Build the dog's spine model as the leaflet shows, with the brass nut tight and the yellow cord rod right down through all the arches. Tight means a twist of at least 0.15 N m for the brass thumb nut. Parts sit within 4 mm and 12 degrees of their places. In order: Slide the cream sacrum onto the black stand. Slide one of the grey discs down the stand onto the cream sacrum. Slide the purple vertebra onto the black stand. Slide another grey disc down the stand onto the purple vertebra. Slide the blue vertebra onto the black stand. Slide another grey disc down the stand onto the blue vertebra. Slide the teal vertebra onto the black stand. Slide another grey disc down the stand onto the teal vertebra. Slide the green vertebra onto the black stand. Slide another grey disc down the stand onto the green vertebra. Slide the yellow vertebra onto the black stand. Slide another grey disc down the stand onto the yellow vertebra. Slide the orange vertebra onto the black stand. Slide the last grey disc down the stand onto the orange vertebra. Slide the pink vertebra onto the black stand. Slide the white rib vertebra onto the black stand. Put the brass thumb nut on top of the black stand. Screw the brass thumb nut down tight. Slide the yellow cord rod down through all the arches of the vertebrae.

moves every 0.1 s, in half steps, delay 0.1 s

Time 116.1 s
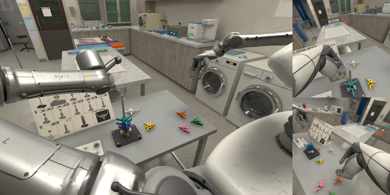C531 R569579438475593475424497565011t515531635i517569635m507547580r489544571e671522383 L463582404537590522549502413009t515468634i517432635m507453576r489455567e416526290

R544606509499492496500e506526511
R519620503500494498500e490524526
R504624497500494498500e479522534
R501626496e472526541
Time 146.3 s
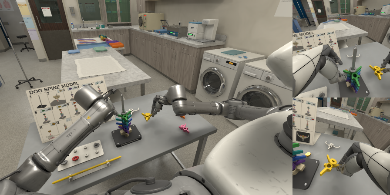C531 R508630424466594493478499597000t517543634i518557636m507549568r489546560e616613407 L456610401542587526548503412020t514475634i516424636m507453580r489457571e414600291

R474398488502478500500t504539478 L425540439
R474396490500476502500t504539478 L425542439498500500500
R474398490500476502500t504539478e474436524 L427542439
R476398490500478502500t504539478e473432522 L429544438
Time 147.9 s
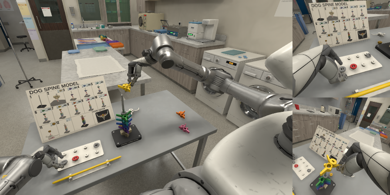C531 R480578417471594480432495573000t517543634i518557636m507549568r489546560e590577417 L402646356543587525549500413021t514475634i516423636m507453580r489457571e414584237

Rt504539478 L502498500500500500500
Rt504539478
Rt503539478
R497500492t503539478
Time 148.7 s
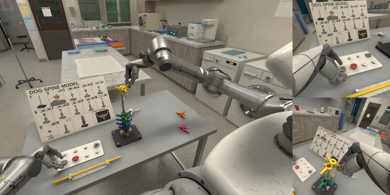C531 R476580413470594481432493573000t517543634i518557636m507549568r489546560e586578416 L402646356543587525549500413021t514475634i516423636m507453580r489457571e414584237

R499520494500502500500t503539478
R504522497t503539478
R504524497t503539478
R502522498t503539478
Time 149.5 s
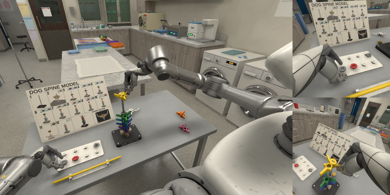C531 R476588412470594481433494574000t517543634i518557636m507549568r489546560e587584415 L402646356543587525549500413021t514475634i516423636m507453580r489457571e414584237

Rt503539479
Rt503539479
Rt503539479
Rt503539479
Rt503539479
Rt503539479
Rt503539479
Rt503539479
Rt503539479
R504500499t503539479 L502498500
R504518497t503539479 L499504506
R504542497t503539479 L498510512500502500500
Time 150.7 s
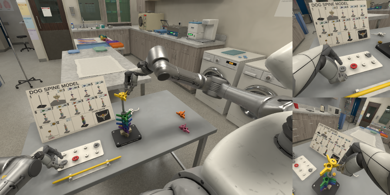C531 R476588412470594481433493574000t517543634i518557636m507549568r489546560e587584415 L402646356543587525549500413021t514475634i516423636m507453580r489457571e414584237

R504572499t503539479 L497516517
R504588499t502538479i509458473e518554489 L496520515
R504578499t502539479 L499520508
R504556499t502538479 L502518502
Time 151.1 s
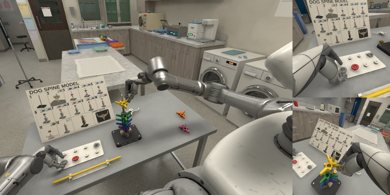C531 R476602412470594481433494574000t517543634i518557636m507549568r489546560e590593414 L401650360544587524548500412021t514475634i516423636m507453580r489457571e414589241

R504536497t502538479 L502508500
R504522499t502538479
R504510499t502538479
Rt502538479
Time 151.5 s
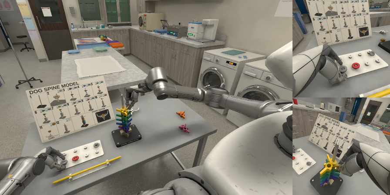C531 R476611412470594481433493574000t517543634i518558636m507549568r489546560e592599412 L400653360544587524548500412021t514475634i516423636m507453580r489457571e414591242

Rt502538479
Rt501530486i507467482 Lt500498500i500504499
Rt500511496i502488495 Lt501494500i500508499
Rt500499500i500501500 Lt501491500i500508500
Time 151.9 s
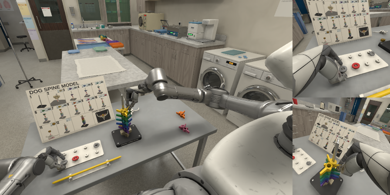C531 R476611412470594481433493574000t517542634i518558636m507549568r489546560e592599412 L400653360544587524548500412019t514474634i516426635m507453580r489457571e414591242

Lt501490500
Lt501496500i501505500
R502498500t500500499i500500499 Lt500499499i501504499
Rt500498499i500502499 Lt500498498i501505498m500500498r500500498
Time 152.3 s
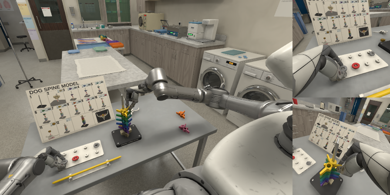C531 R476611412470594481433493574000t517540634i518560636m507549568r489546560e592599412 L401653360544587524548500412010t515468635i517431636m507453580r489457571e414591242

Rt499494500i499507499m500499503r500499503 Lt501495499i501506499m500500496r500500497
Rt499491500i499511499m500498505r500497506 Lt501494499i500505499r500500497
Rt499494501i499507500m500499508r500498508 Lm500500497r500499497
Ri499502501r500499506
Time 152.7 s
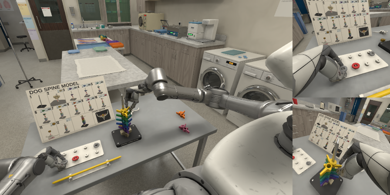C531 R476611412470594481433493574009t516533634i517569635m507547572r489544565e592599412 L401653360544587524548500412010t515469634i517432636m507452576r489456568e414591242

Rt500500501m500501504r500500505
Rt500501500m500500502
Rm500500502 L502486498
Rm500500502 L502476498
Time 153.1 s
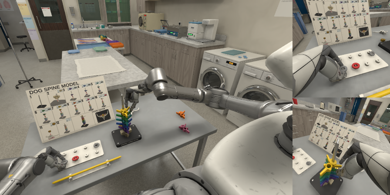C531 R476611412470594481433493574010t516532634i516569636m507547577r489544571e592599412 L401653360544587524548500412010t515469634i516433636m507452575r489456567e414591242

Rm500500502 L502470500
L504474499
L504482499
hold
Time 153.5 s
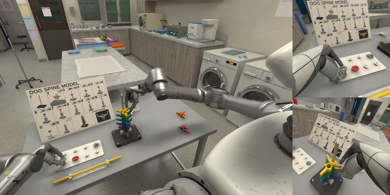C531 R476611412470594481433493574009t516533634i516569636m507547580r489544571e592599412 L401648360544587524548500412010t515469634i516433636m507452575r489456567e413588241

hold
hold
R516490510 L504476499
R530482526 L511452504
R551478542 L531430517
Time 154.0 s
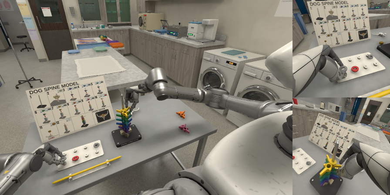C531 R477610414470594481433493574009t516533634i516569636m507547580r489544571e594598413 L401644360544587524548500412010t515469634i516433636m507452575r489456567e413585241

R567480554t500499500i500501500 L552418532
R582496556 L563412541500502502500
R591516550498502498500 L566412544
R594530544e590510494 L566414544
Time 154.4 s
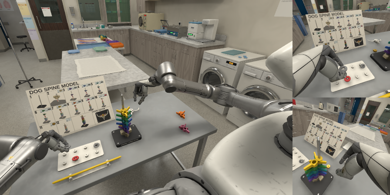C531 R489608424470594481433493574010t516532634i516569636m507547580r489544571e605597414 L409630366543587524548501412010t515469634i516433636m507452575r489456567e412581243

R593534540498502498500e591508489 L565414542502500500500
R593536540498504498500e589508486 L565414542
R595538539 L565412542502502502500
R595538539500502498500 L565412542502502502500
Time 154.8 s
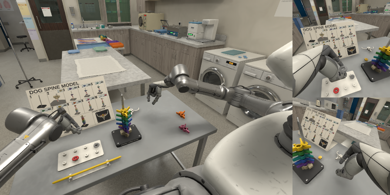C531 R511616434470594481435495576010t515532634i516570636m507547580r489544571e630599411 L424610377543587524548501412010t515469634i516433636m507452575r489456567e409579255

R595538539498502498500 L568414544
R593536540498504498500 L565414542502500500500
R593536540 L568414544
R593536540498502498500 L570422548502502502500
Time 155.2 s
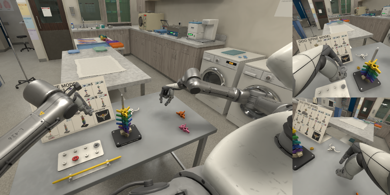C531 R531625443471594480436497577010t515532634i516570636m507547580r489544571e647600405 L438592386542587525547503412010t515469634i516433636m507452575r489456567e407577270

R595538539497502496500 L575434553
R596536541498504498500 L580462558
R593538540498504498500 L583488562502500500500
R587544537 L569500552
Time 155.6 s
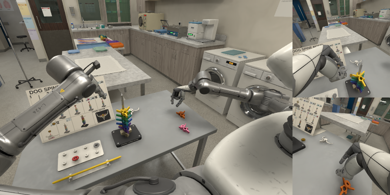C531 R548632451472594479437498578010t515532634i516570636m507547580r489544571e657598400 L452581397542587525546504412010t515469634i516433636m507452575r489456567e408576287

R576548532500502498500 L548504533
R558542521 L523502515
R538532512500502498500
R517516505
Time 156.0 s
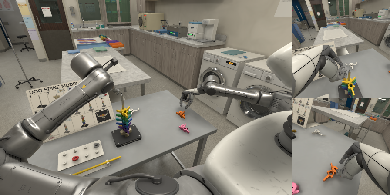C531 R564641458472594479438500579010t515532634i516570636m507547580r489544571e665597395 L462582405542587526547504412010t515469634i516433636m507452575r489456567e411579300

R504504501
hold
hold
L502498498500500502500
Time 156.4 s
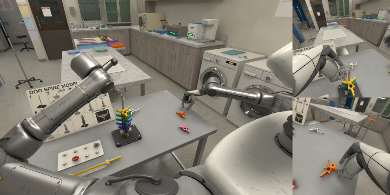C531 R567644459473594479439500579010t515532634i516570636m507547580r489544571e666597394 L462582405542587526546504412010t515469634i516433636m507452575r489456567e411579300

hold
R497498496
R495498497
hold
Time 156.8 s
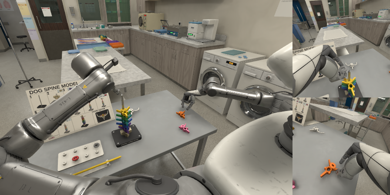C531 R566644459473594479439500579010t515532634i516570636m507547580r489544571e666597394 L462582405541587526546505412010t515469634i516433636m507452575r489456567e411579300

hold
hold
L512500502502498500500
L526502508502496498500
R500498498 L528506510502496498500
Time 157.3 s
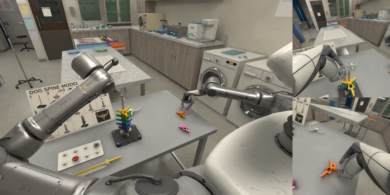C531 R566644459473594479439500579010t515532634i516570636m507547580r489544571e666598395 L463582406541587527547505412010t515469634i516433636m507452575r489456567e412579301

L521508507
L512512502500498500500
L504514497
L499516496
